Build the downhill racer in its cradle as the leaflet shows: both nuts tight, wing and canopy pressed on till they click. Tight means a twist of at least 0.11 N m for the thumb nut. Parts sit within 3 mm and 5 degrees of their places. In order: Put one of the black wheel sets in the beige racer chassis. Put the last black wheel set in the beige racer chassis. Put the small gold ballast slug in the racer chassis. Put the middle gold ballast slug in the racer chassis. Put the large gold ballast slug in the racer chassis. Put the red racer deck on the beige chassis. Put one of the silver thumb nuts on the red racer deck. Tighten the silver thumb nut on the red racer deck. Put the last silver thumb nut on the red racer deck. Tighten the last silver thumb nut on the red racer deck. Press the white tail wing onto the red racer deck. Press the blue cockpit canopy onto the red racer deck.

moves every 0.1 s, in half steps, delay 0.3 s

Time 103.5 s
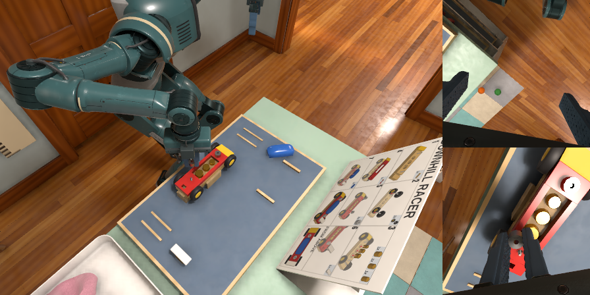C554 R480666355500600500598500520016e406600362 L527626463500600500520500598110e538597533

R499502473500418500500
R499504479498438499500
R499508487498460499500
R499510496500480500500
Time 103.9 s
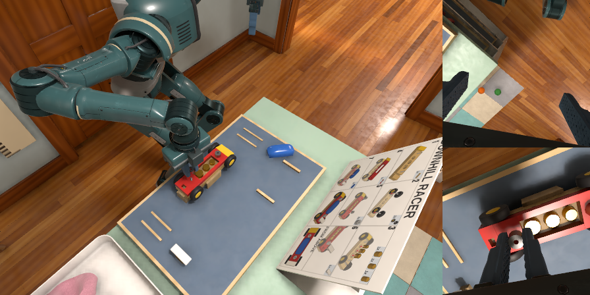C554 R480666349500600501566499575016e406604361 L527626463500600500520500598110e538597533

R501508498
hold
R500502500
hold
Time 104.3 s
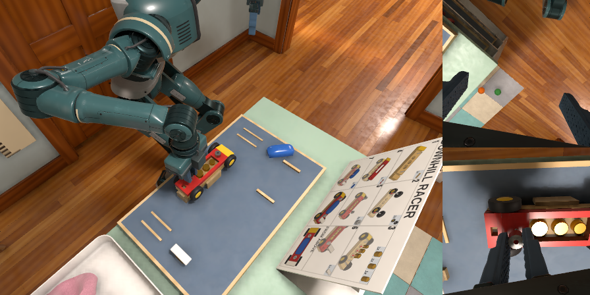C554 R480668347500600500551500586016e406604360 L527626463500600500520500598110e538597533

hold
R498500501
R498502501
R499504502
R499506502
R500506500
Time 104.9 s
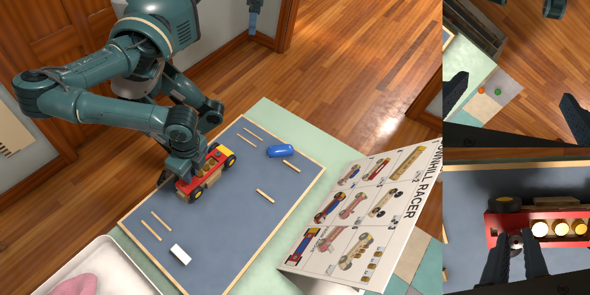C554 R480668347500600500551500586016e406604360 L527626463500600500520500598110e538597533

R500506500
R500508500
R499512502
hold
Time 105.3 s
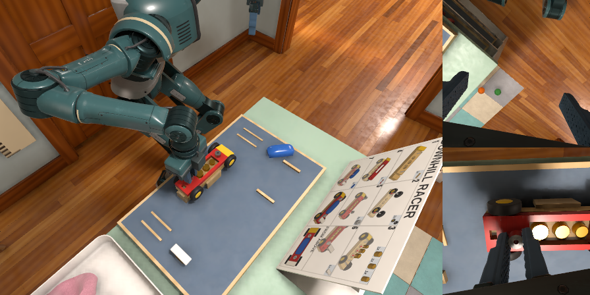C554 R480669347500600500551500586016e406604360 L527626463500600500520500598110e538597533

R499504502500506500500
R498504501502544501500
R498504501502584501500
R498504501501604502500
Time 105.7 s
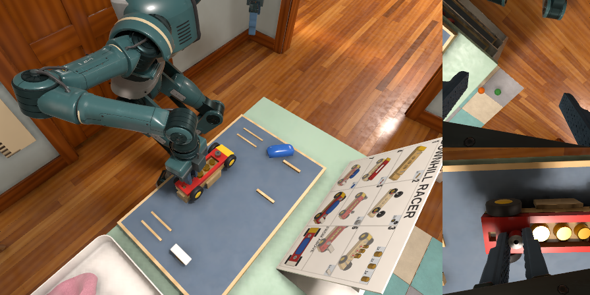C554 R480671347500600500551500586016e407604360 L527626463500600500520500598110e538597533

R498504501501610502500e500496500
R498504501502610501500
R498504501500610500500
R498502501500610500500
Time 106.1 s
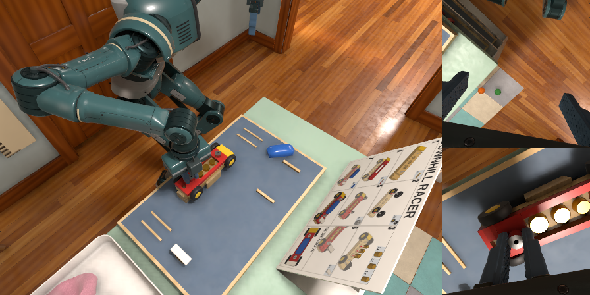C554 R480671347500600500591500541016e407602361 L527626463500600500520500598110e538597533

R498502501502610501500
R499502502502610501500
R499502502500610500500
R499502502500610500500e504492501
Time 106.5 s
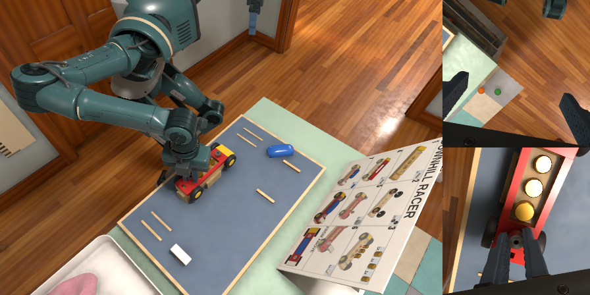C554 R480671347501600500593499463016e407600361 L527626463500600500520500598110e538597533

R499502502502610501500
R499502502502608501500
R499504502500608500500
R499504502500610500500
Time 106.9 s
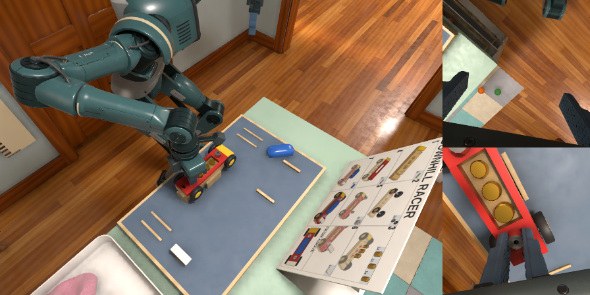C554 R480671347501600500536499407016e408597362 L527626463500600500520500598110e538597533

R499504502502610501500
R500504500502608501500
R500504500500608500500
R500504500500608500500e507486504
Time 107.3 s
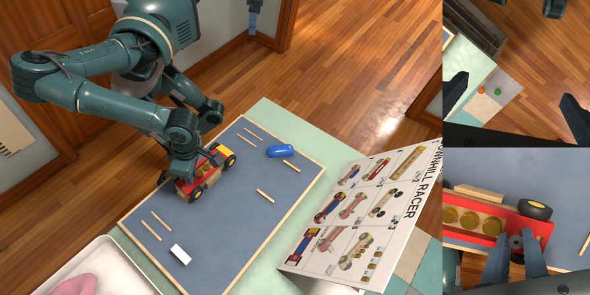C554 R480671347501600499458500409016e410593363 L527626463500600500520500598110e538597533

R500504500500608500500
R500504500500608500500
R500504500500610500500
R500504500502610501500
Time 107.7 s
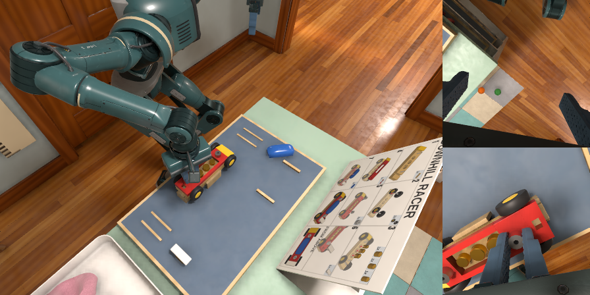C554 R480671347500600499405500468016e411590364 L527626463500600500520500598110e538597533

R498504499502608501500
R498504499500608500500
R498504499500608500500
R498504499502608501500e520474512
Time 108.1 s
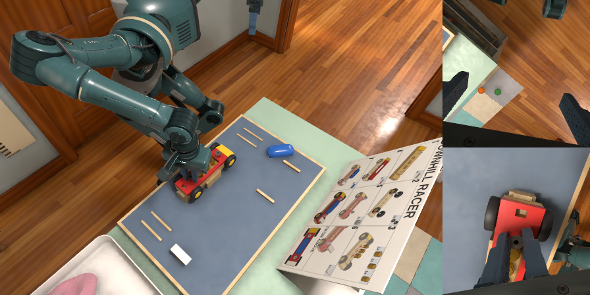C554 R480671347500600500411500546016e414584366 L527626463500600500520500598110e538597533

R498504499502602501500
R498504499499564502500
R498504499499524502500
hold
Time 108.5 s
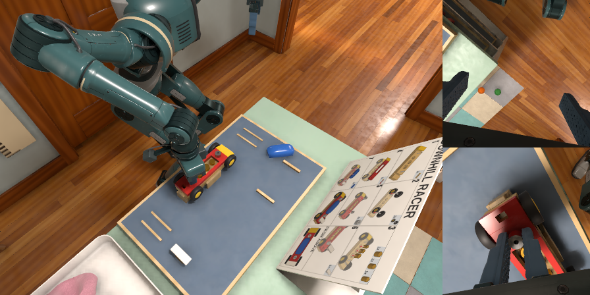C554 R480671347500600500471500596016e418578369 L527626463500600500520500598110e538597533

hold
R498504499500500500515
R498504499500500500508
hold
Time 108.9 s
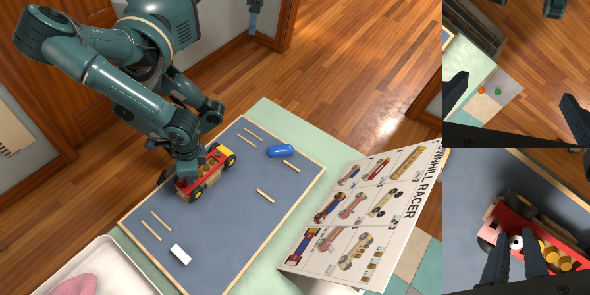C554 R480671347500600500491500600016e420577369 L527626463500600500520500598110e538597533

R502500501500498500500
R502498501500490500500
R500498500500452500500
R500500500500412500500
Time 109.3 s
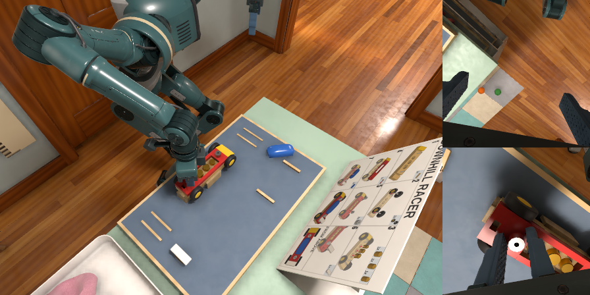C554 R480671347500600500491500600024e420577369 L527626463500600500520500598110e538597533

R500500500500392500500e476538483
R500500500500388500500
R498500499500388500500
R498500499499388502500
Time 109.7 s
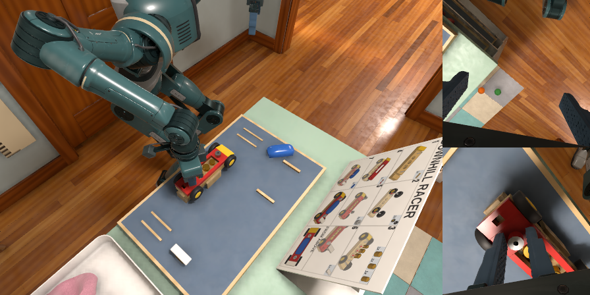C554 R480671347500600500458500591024e417579368 L527626463500600500520500598110e538597533

R500500500500388500500
R502500501500388500500
R500500500500388500500
R500500500500388500500
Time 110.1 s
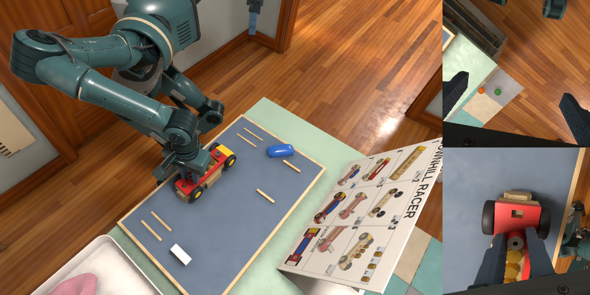C554 R480671347500600500402500520024e412588365 L527626463500600500520500598110e538597533

R500500500500388500500
R500500500500388500500
R502500501500388500500
R502500501500388500500
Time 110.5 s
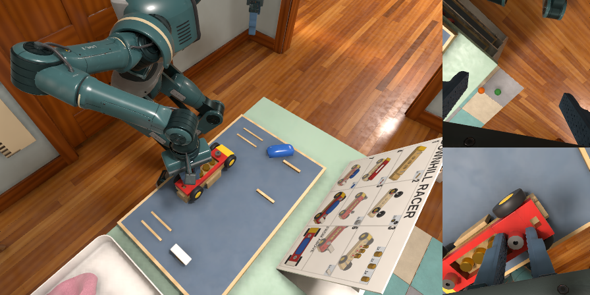C554 R480671347500600500419500441024e410592363 L527626463500600500520500598110e538597533

R499500502500388500500e491522494
R500500500500388500500
R500500500500386500500
R500502500500388500500
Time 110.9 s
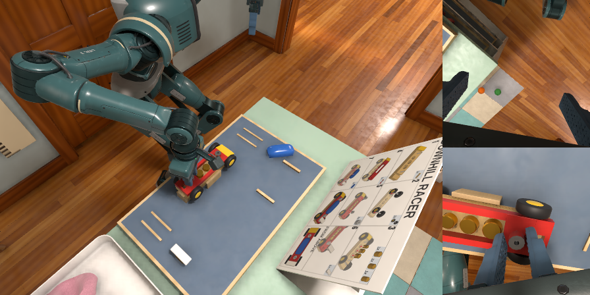C554 R480671348500600500490500401024e409596362 L527626463500600500520500598110e538597533

R500500500500388500500
R500498500500388500500
R500498500500388500500
R500500500500388500500e495518497
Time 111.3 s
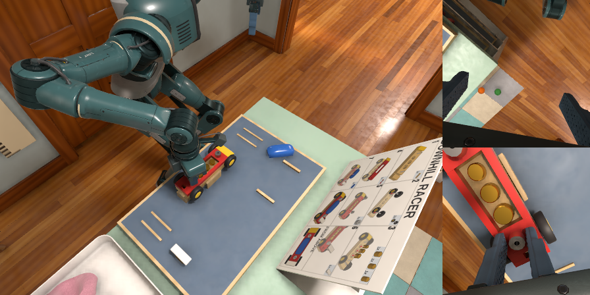C554 R480671348500600500567500426024e408599361 L527626463500600500520500598110e538597533

R501500498500386500500
R501500498500386500500
R498500499499388502500
R500500500500396500500
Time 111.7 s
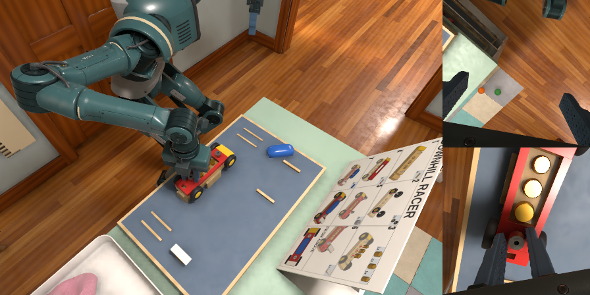C554 R480671347500600500600500500024e407602361 L527626463500600500520500598110e538597533

R500500500500434500500
R500500500500476500500
hold
R500500500500500500487
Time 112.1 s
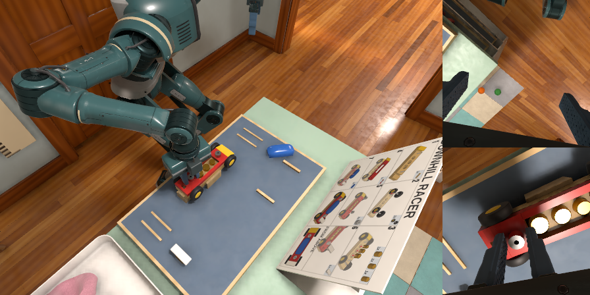C554 R480671347500600500571500570024e407604360 L527626463500600500520500598110e538597533

hold
hold
R500500500
R500500500500508500500
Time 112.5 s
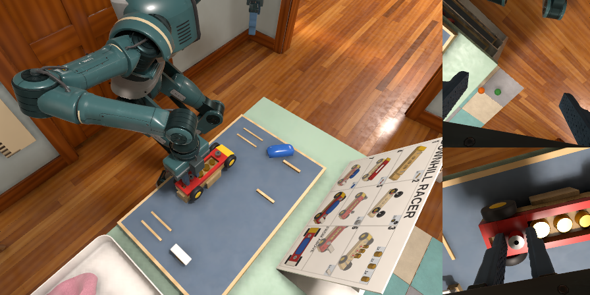C554 R480671347500600500568500573018e407604360 L527626463500600500520500598110e538597533

R500500500500548500494
R500500500500590500500
R500500500500608500500e502496501
R500500500500610500500
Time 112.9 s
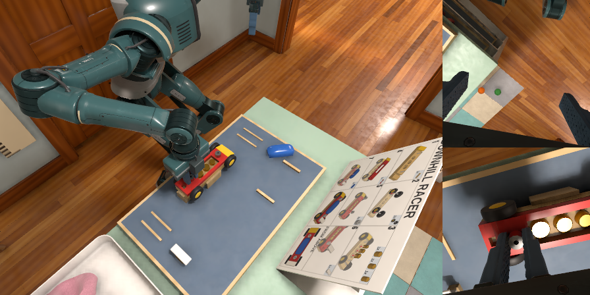C554 R480671347500600500572500569016e407603360 L527626463500600500520500598110e538597533

R500500500500612500500
R500500500500614500500
R500500500500612500500
R500500500500612500500
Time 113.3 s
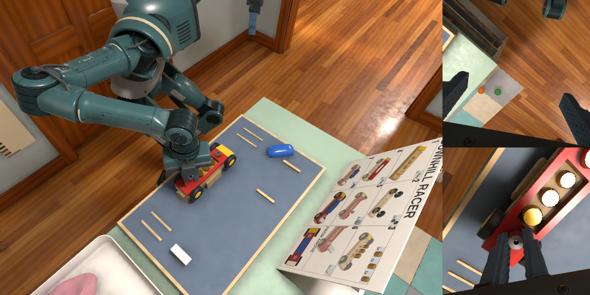C554 R480671347500600500600500497016e407602361 L527626463500600500520500598110e538597533

R500500500500612500500
R500500500500612500500e501492502
R500500500500612500500
R500500500500614500500
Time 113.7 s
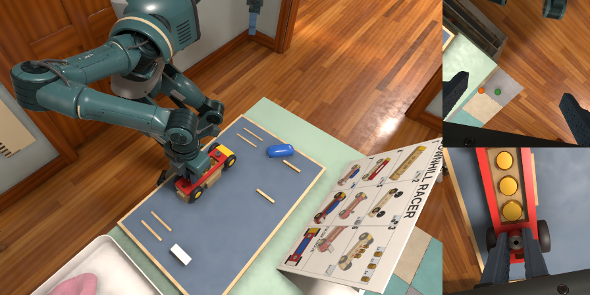C554 R480671347500600500572500431016e408599361 L527626463500600500520500598110e538597533

R500500500500614500500
R500500500500612500500
R500500500500612500500
R500500500500612500500
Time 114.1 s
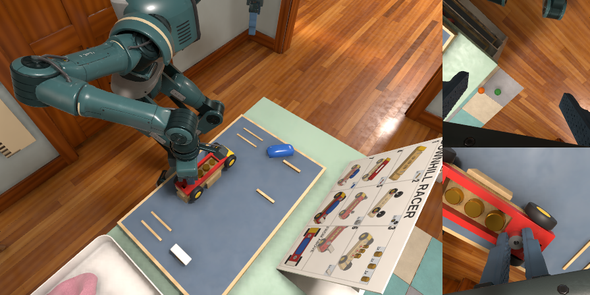C554 R480671347500600500486500401016e409596362 L527626463500600500520500598110e538597533

R500500500500612500500e507486504
R500500500500612500500
R500500500500612500500
R500500500500614500500
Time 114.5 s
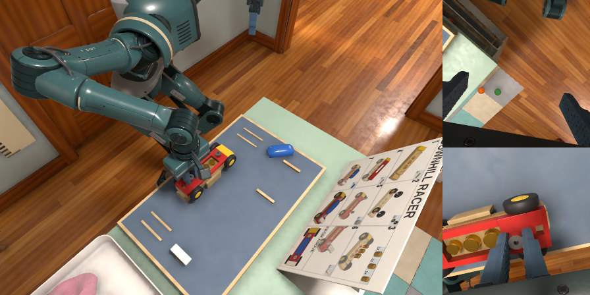C554 R480671347500600500418500443016e411592363 L527626463500600500520500598110e538597533

R500500500500614500500
R500500500500612500500
R500500500500612500500
R500500500500612500500e516476510
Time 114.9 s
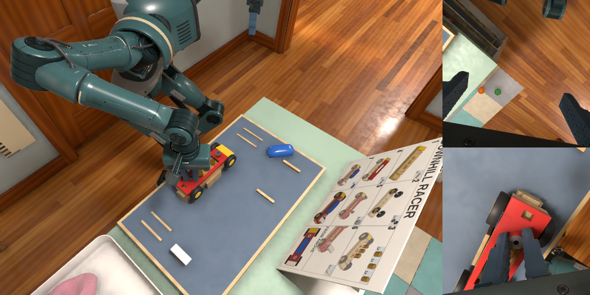C554 R480671347500600500403500524016e413586365 L527626463500600500520500598110e538597533

R500500500500612500500
R500500500500604500500
R500500500500566500500
R500500500500524500500
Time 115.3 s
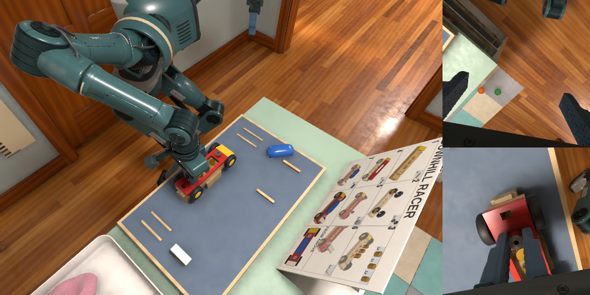C554 R480671347500600500452500588016e417580368 L527626463500600500520500598110e538597533

hold
hold
R500500500500500500514
R500500500500500500509
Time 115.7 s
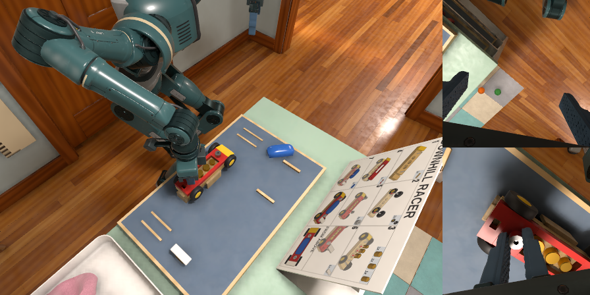C554 R480671347500600500490500600016e419578369 L527626463500600500520500598110e538597533

hold
hold
R500500500500476500500
R500500500500430500500
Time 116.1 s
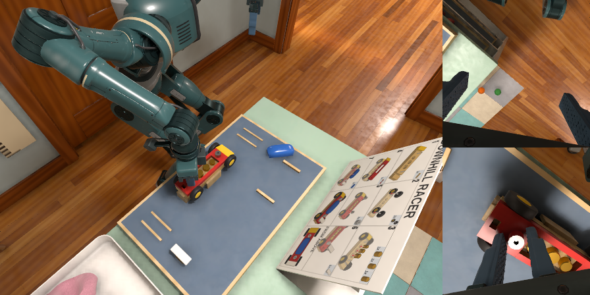C554 R480671347500600500490500600025e419578369 L527626463500600500520500598110e538597533

R500500500500398500500
R500500500500390500500
R500500500500388500500
R500500500500388500500
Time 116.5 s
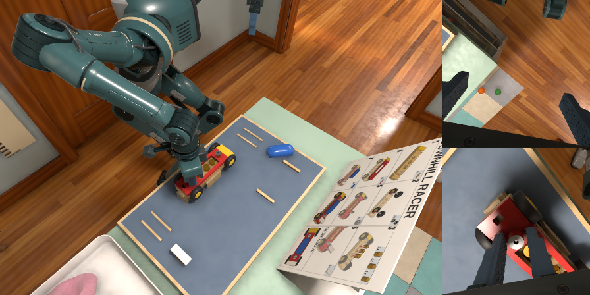C554 R480671347500600500458500591025e417580368 L527626463500600500520500598110e538597533

R500500500500388500500e483532487
R500500500498388499500
R500500500498388499500
R500500500500388500500
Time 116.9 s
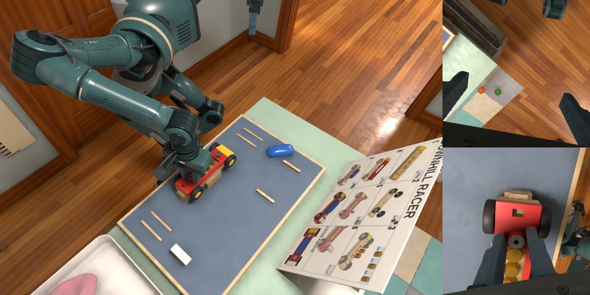C554 R480671347500600500402500520025e412588365 L527626463500600500520500598110e538597533

R500500500500388500500
R500502500500388500500
R500500500500386500500
R501500498500386500500
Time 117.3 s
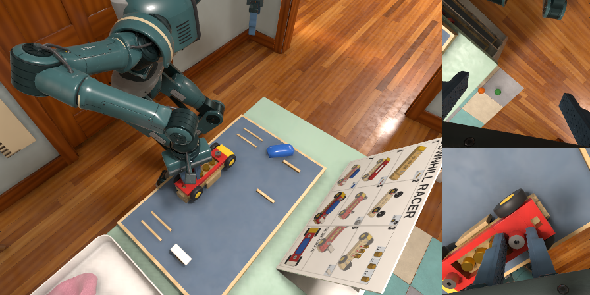C554 R480671347500600500419500441025e410592363 L527626463500600500520500598110e538597533

R500500500500388500500
R500502500500388500500
R500500500500388500500e495520495
R501500498500388500500
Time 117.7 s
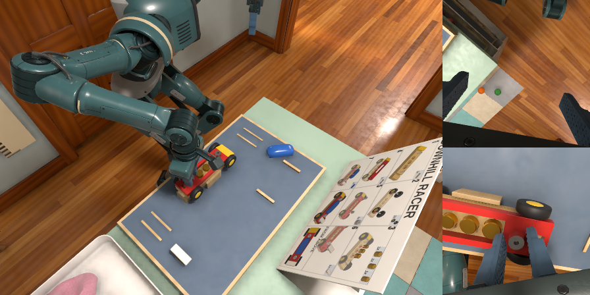C554 R480671347501600500490500400025e409596362 L527626463500600500520500598110e538597533

R498500499500388500500
R498500499500388500500
R500500500500388500500
R500500500500388500500
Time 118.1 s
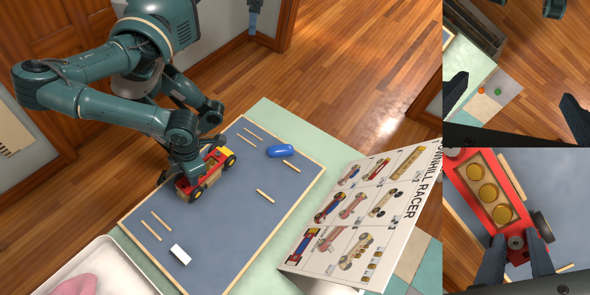C554 R480671347500600501567500426025e408600361 L527626463500600500520500598110e538597533

R500500500500388500500
R499500502500388500500e497514497
R501500502500388500500
R500500500500388500500
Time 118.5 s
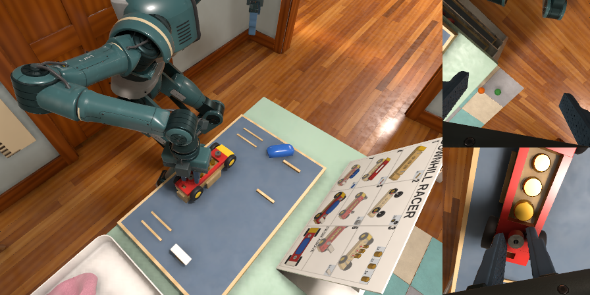C554 R480671347500600500600500500025e407602361 L527626463500600500520500598110e538597533

R500500500500412500500
R500500500500456500500
hold
hold
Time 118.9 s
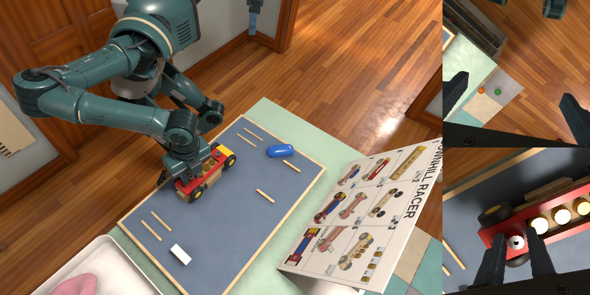C554 R480671347500600500572500570025e407604360 L527626463500600500520500598110e538597533

R500500500500500500486
hold
hold
hold
